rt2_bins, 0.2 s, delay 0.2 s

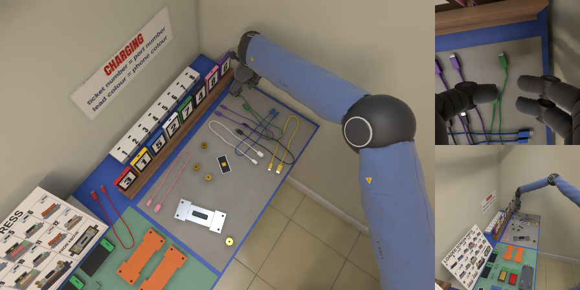R 197 -1197 889, 0 0 -100, -86 -51 0, 21, tips 0 -23 159, 15 20 160, -15 21 160. Base. Camera 427 -610 1880, -8 -35 -94, -98 19 1

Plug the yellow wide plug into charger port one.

0 127 129 130 128 128 128 220 128 128 128 128 128 128 128 128 128 128 128 128
